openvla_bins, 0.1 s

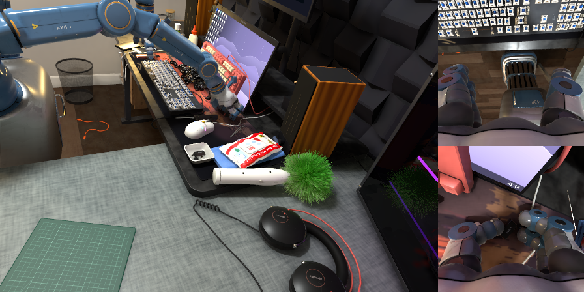R 43 -131 1118, 39 61 69, 67 33 -67, 18, tips 0 -21 108, 15 20 110, -16 20 110. L -270 -365 1078, -16 78 60, 43 60 -67, 115, tips 0 72 116, 15 -71 117, -15 -71 117. Camera 583, 16 -78 -60

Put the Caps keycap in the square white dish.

128 128 128 128 128 128 19 128 129 128 128 128 128 128 127 128 128 128 128 128 128 128 255 128 128 128 128 128 128 128 128 128
